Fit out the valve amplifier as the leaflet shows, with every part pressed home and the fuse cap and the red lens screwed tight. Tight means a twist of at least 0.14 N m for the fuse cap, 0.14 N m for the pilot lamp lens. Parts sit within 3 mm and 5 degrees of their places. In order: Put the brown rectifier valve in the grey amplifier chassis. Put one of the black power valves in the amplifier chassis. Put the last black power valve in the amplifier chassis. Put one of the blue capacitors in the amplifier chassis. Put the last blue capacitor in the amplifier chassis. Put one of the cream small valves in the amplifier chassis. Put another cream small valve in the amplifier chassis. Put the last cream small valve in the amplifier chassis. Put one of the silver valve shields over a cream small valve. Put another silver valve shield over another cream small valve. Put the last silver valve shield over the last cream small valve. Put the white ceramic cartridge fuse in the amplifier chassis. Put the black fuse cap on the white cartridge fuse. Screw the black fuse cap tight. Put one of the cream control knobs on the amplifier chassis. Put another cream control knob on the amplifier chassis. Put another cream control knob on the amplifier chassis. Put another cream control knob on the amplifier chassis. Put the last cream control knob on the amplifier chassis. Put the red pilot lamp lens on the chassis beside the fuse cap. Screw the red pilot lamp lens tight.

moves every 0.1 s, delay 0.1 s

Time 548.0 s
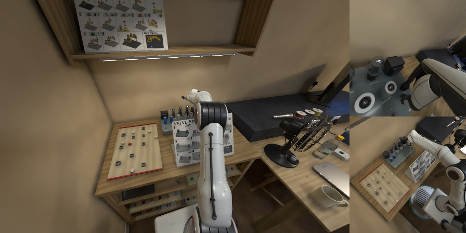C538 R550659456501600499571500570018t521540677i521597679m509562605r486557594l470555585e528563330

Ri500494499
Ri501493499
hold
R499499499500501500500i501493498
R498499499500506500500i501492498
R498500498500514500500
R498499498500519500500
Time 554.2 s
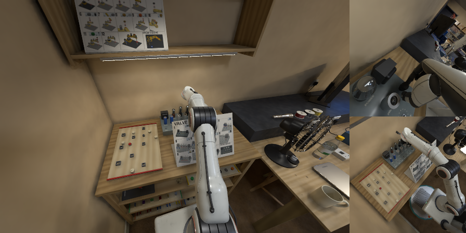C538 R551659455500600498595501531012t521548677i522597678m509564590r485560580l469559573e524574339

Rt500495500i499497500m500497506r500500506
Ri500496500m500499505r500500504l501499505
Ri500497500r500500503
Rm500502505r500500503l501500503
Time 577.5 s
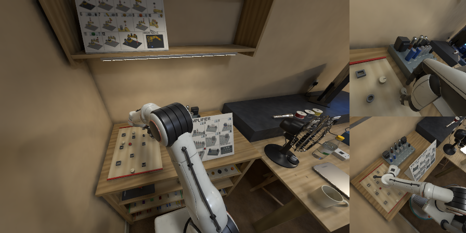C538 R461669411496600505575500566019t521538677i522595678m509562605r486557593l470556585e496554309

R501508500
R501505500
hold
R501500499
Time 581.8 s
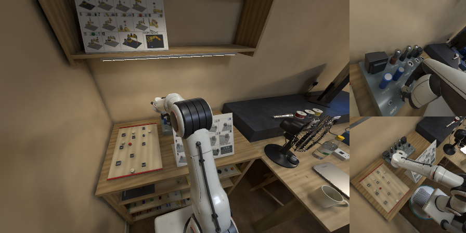C538 R494659430495600505575500566007t521546676i522586678m510563589r486561580l469559573e509552314

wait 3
R500500499
R499501499
R499502499
hold
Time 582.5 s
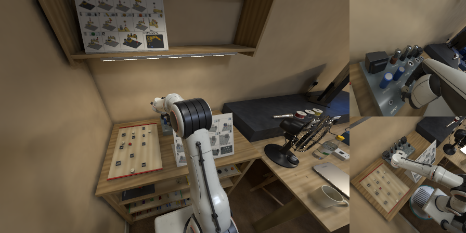C538 R494659430496600505575500566007t521546676i522586678m510563589r486561580l469559573e509552314

R501501499
R501501499
R501501499
R501502499
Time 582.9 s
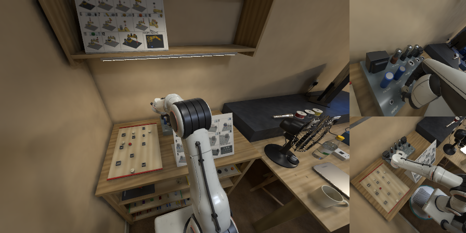C538 R493660430496600505575500566007t521547676i522586678m510563589r486561580l469559573e509552314

R501502499
R501499499
hold
hold
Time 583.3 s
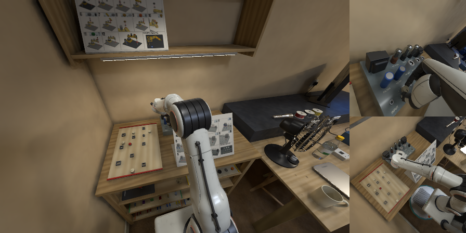C538 R492660432496600505575500566007t522547676i522586678m510563589r486561580l469559573e508552315

hold
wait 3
R501500499
R501502499
R501503499
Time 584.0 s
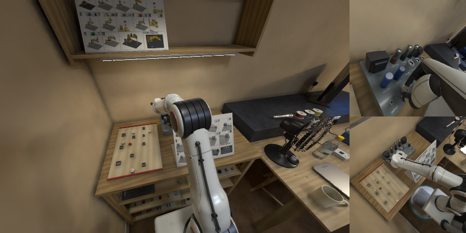C538 R494660430496600505575500566007t522547676i522586678m510563589r486561580l469559573e509552314

hold
hold
R500503498
R500502499
R501501499
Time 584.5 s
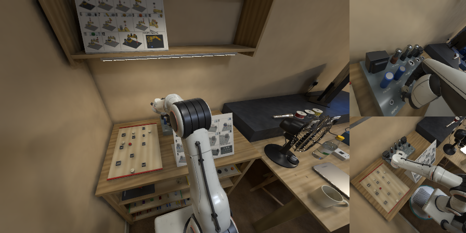C538 R492660432495600506575500566007t522547676i522586678m510563589r486561580l469559573e508552315

hold
R502500498
R501500497
hold
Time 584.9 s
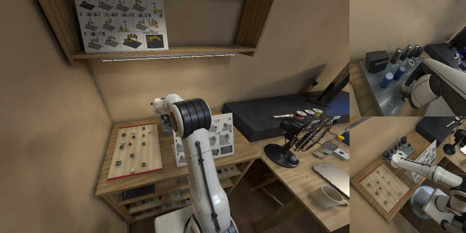C538 R494660431496600505575500566007t522547676i522586678m510563589r486561580l469559573e509552314

R500499499
R499499499
R499501498
R499502498
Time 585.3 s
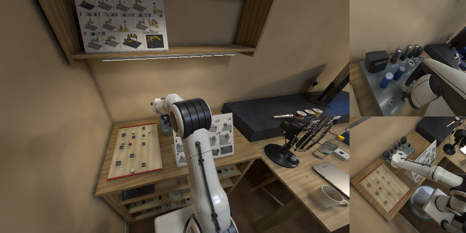C538 R494660430496600505575500566007t522547676i522587678m510563589r486561580l469559573e509552314

hold
R500503498
R501503499
R501504499
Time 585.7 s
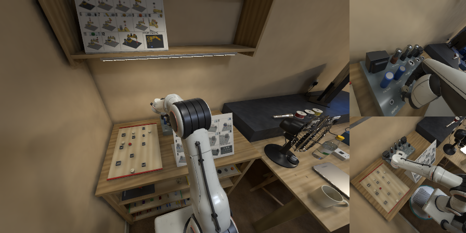C538 R492660431496600506575500566007t522547676i522587678m510563589r486561580l469559573e507552315

hold
hold
hold
hold
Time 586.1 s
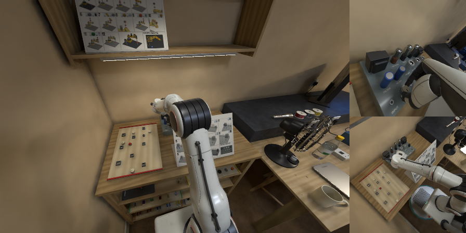C538 R492660432496600506575500566007t522547676i522587678m510563589r486561580l469559573e507552315

R500503498
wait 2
R500502499
R500501499
hold
R500502499
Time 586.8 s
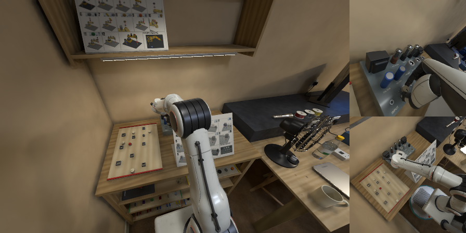C538 R493660431496600505575500566007t522547676i522587678m510563589r486561580l469559573e509552314

R500503499
hold
hold
R501502500
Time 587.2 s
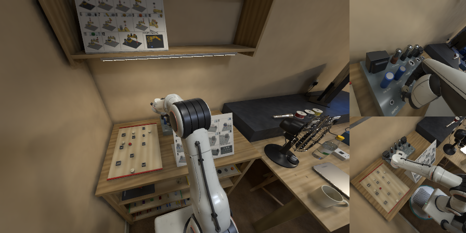C538 R492660432496600505575500566007t522547676i522587678m510563589r486561580l469559573e507552315

hold
R501501500
R502500499
R503500500
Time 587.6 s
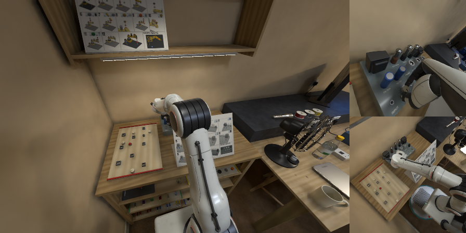C538 R494660431496600505575500566007t522547676i522586678m510563589r486561580l469559573e509552315

R503500500
R502499499
R502500499
R502501500
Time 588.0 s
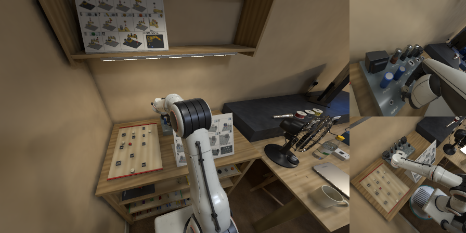C538 R494660431495600505575500566007t522547676i522586678m510563589r486561580l469559573e509552314

hold
R501502500
R501503499
hold
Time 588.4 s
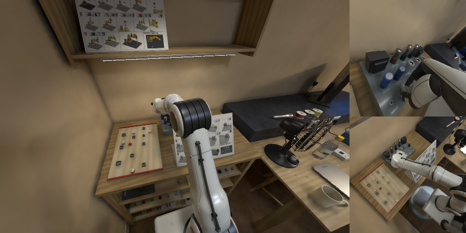C538 R492660432495600505575500566007t522547676i522586678m510563589r486561580l469559573e508552315

R502502499
R502501498
R502501497
R501500497
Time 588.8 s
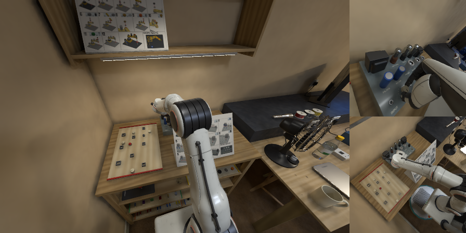C538 R494660431495600505575500566007t522547676i522586678m510563589r486561580l469559573e509552314

R500500498
R500500498
R498499498
hold
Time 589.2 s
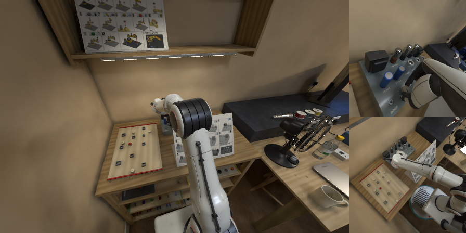C538 R494660430495600505575500566007t523547676i522587678m510563589r486561580l469559573e509552314

R500501498t501522493i504476491r499500499
R501502498
R501503499
R501503499
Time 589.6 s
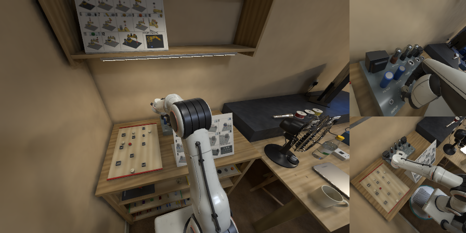C538 R492660431496600506575500566007t522547676i522586678m510563589r485561579l469559572e508552315

hold
R500504498
R499503498
R498502499
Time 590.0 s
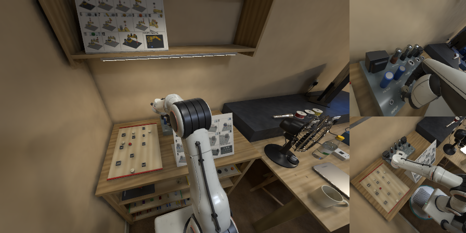C538 R492660431496600506575500566007t522547676i523586678m510563589r485561579l469559572e508552315

R500502498
hold
R501503498
hold
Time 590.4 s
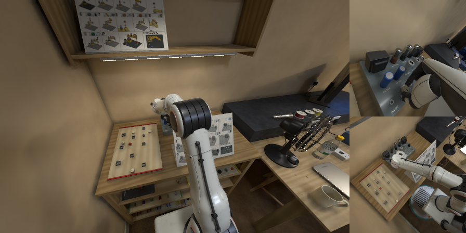C538 R493660431496600506575500566007t522547676i522586678m510563589r485561579l469559572e509552314

R501504498
R500503498
R499502499
R500502499
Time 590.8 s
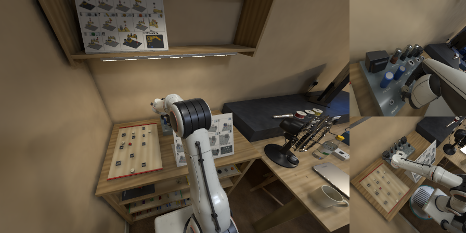C538 R492660432496600506575500566007t522547676i522586678m510563589r485561579l469559572e508552315

hold
hold
R500503499
hold
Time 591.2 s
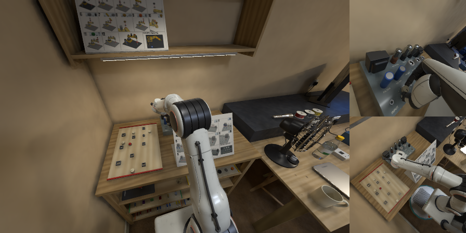C538 R494660431496600505575500566007t522547676i523586678m510563589r485561579l469559572e509552314

hold
R499502500
R500501501
hold
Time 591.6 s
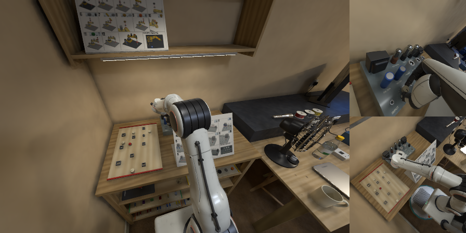C538 R492660432496600505575500566007t521547676i522586678m510563589r485561579l469559572e507552316

R501500500
hold
R502499500
R503499500
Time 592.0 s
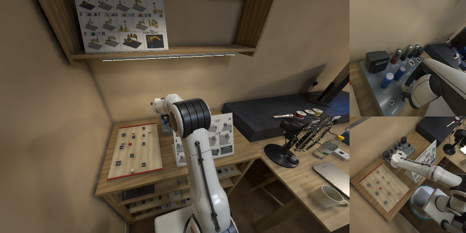C538 R493660431496600505575500566007t521546676i522586678m510563589r485561579l469559572e509552315

R503500500
R502501500
R501502500
hold
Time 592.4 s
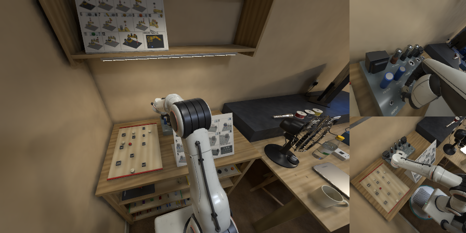C538 R494660431495600505575500566007t521546676i523586677m510563589r485561579l469559572e509552315

R501502500
R500503499
hold
R501503499
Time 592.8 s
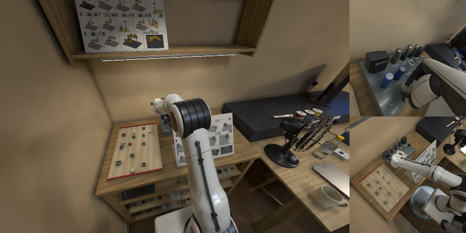C538 R492660432495600505575500566007t521546676i523586678m510563589r485561579l469559572e508552316

R502502499
R502501499
hold
R501502498t503523492
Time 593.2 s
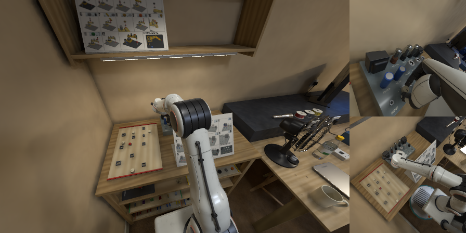C538 R494660431495600505575500566007t521546676i523586677m510563589r485561579l469559572e509552314

R501503498
hold
R501503499
R502502498
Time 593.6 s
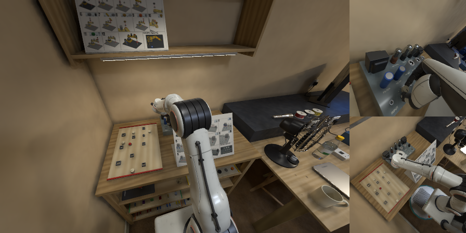C538 R492660432495600505575500566007t522546676i523586678m510563589r485561579l469559572e508552315

R501501497
R500502498
hold
R500503498
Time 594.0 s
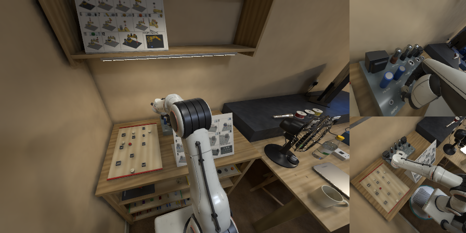C538 R494660431495600505575500566007t522546676i523586678m510563589r485561579l469559572e509552314

hold
hold
R500502497
hold
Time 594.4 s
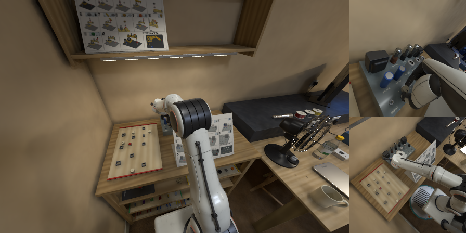C538 R492660432496600506575500566007t522546676i523586678m510563589r485561579l469559572e508552315

R500502498
R500503498
hold
R500504499
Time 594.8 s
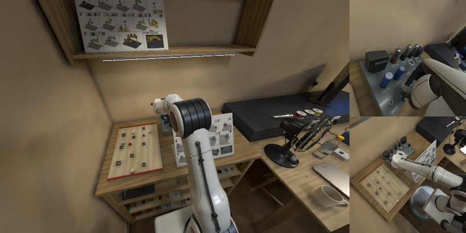C538 R494660430496600506575500566007t522547676i523586678m510563589r485561579l469559572e509552314

R499503498
R499502498
R500502498
hold
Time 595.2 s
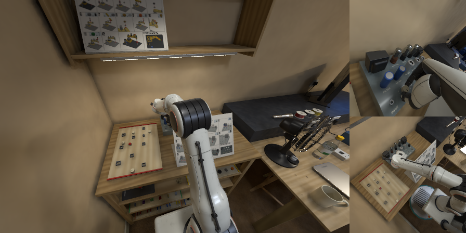C538 R492660432496600506575500566007t522547676i523586678m510563589r485561579l469559572e507552315

R500503498
R500504499
hold
R500502498
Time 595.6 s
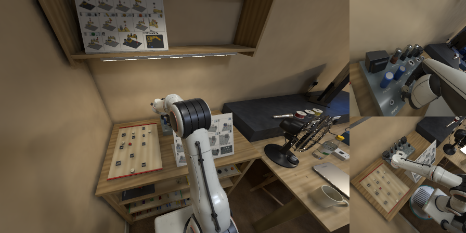C538 R492661432496600506575500566007t522547676i523586678m510563589r485561579l469559572e507552315

R500502499
hold
hold
R500503498
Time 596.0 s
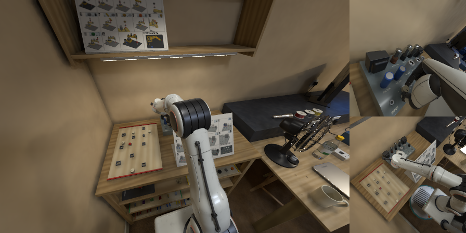C538 R494660431496600505575500566007t522547676i523586678m510563589r485561579l469559572e509552314

hold
R500502499
R500501499
R500501498
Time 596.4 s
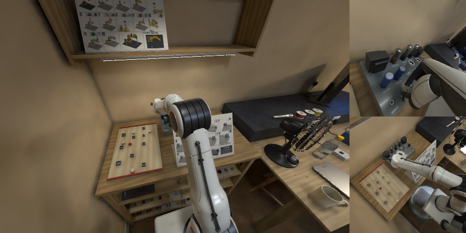C538 R492660432496600505575500566007t522547676i523586678m510563589r485561579l469559572e507552315

hold
R500500499
hold
R499500498
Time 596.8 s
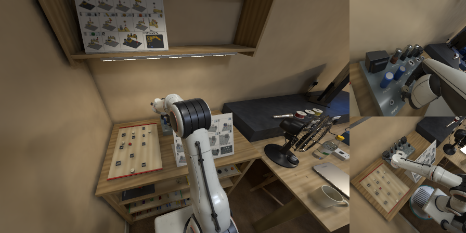C538 R494660431496600505575500566007t522547676i523586678m510563589r485561579l469559572e509552314

R500499499
R500500499
R500501499
R500502499
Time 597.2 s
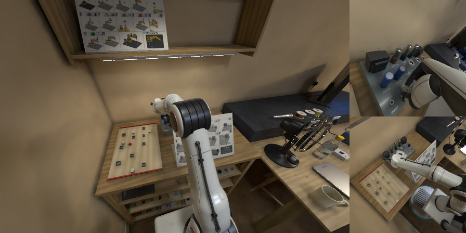C538 R494660431496600505575500566007t522547676i523586678m510563589r485561579l469559572e509552314

R500503499
hold
hold
R501501498
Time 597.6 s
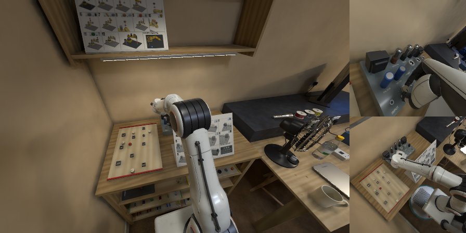C538 R492660432496600505575500566007t522547676i523586678m510563589r485561579l469559572e507552315

hold
hold
R500500499
R500500498
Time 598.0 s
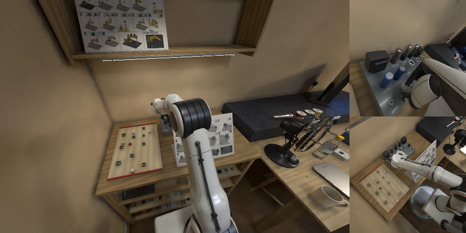C538 R494660431496600505575500566007t522547676i523586678m510563589r485561579l469559572e509552314

hold
R500499499
R500500499
R500501498
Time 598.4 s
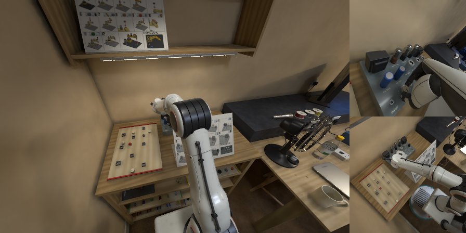C538 R494660430496600505575500566007t522547676i523586678m510563589r485561579l469559572e509552314

R500502498
hold
R500503499
R500503498
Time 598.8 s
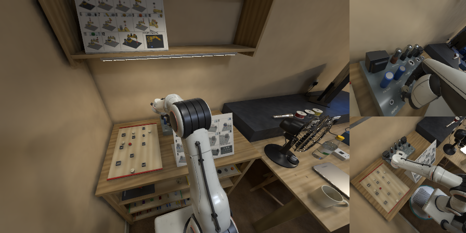C538 R492660431496600505575500566007t522547676i523586678m510563589r485561579l469559572e507552315

R500501498
R500501499
R500502499
hold
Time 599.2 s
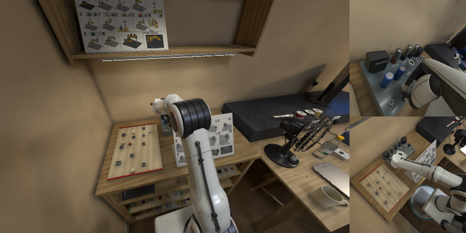C538 R493660431496600505575500566007t522547676i523586678m510563589r485561579l469559572e509552314

R500503499
hold
R501503498
R500502498
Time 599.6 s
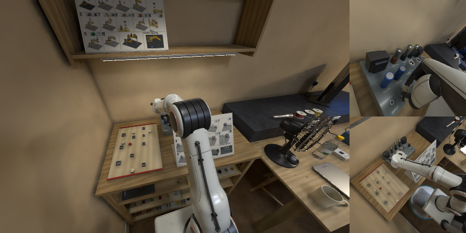C538 R492660432496600505575500566007t522547676i523586678m510563589r485561579l469559572e507552315

hold
R500501499
R500500499
hold
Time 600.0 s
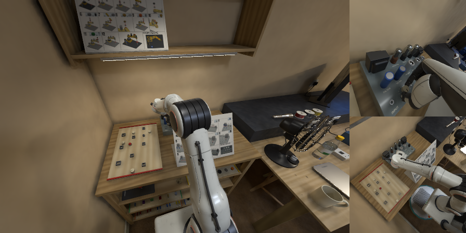C538 R493660431496600505575500566007t522547676i523586678m510563589r485561579l469559572e509552314

R499500499
R500499499
R501500499
hold
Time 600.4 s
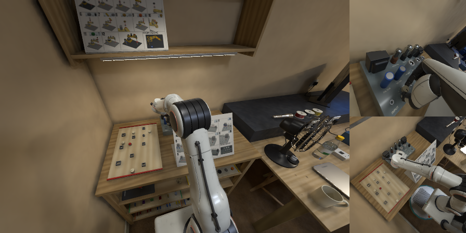C538 R493660431496600505575500566007t522547676i523586678m510563589r485561579l469559572e509552314

R500500500
hold
hold
hold
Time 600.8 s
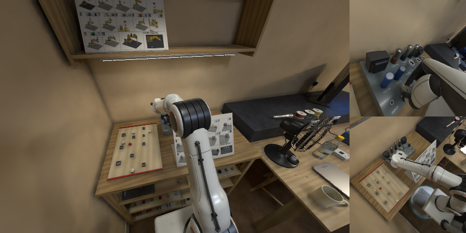C538 R493660431496600505575500566007t522547676i523586678m510563589r485561579l469559572e509552314

R500501499
R500502499
R500503499
R501504499
R501504499
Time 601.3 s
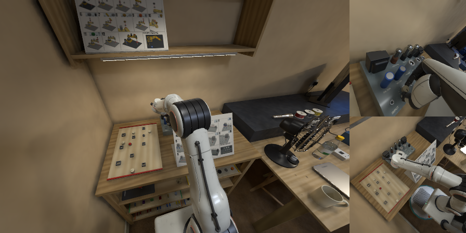C538 R492661432496600505575500566007t522547676i523586678m510563589r485561579l469559572e507552316

R501505499
R500506499
R500507499
R501508499
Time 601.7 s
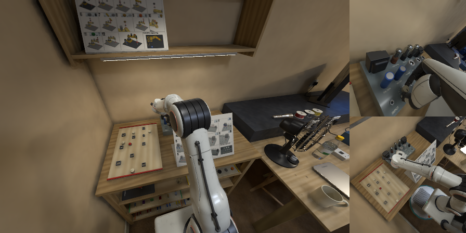C538 R494662431495600506575500566007t522547676i523586677m510563589r485561579l469559572e510554315

R501509499
R501509498
R501510498
R500507499
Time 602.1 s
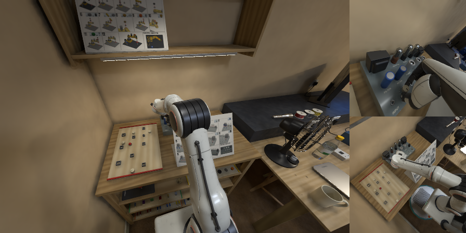C538 R494663432495600505575500566006t522547676i523586677m510563589r485561579l469559572e510554316

R501503499
R501504499
R501505499
R501506499
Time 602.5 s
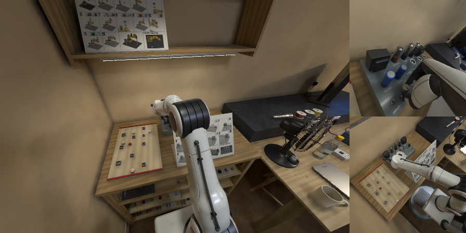C538 R493663431496600505575500566006t522547675i523585677m510563589r485561579l469559572e508553316

R501507499
R501508498
R501509498
R501510499
R501500500500500500500
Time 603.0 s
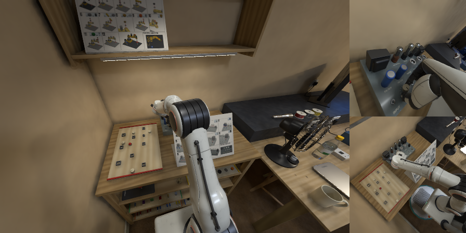C538 R494665432495600506575500566006t522547675i523584677m510563589r485561579l469559572e510555316

R501500499
hold
hold
hold
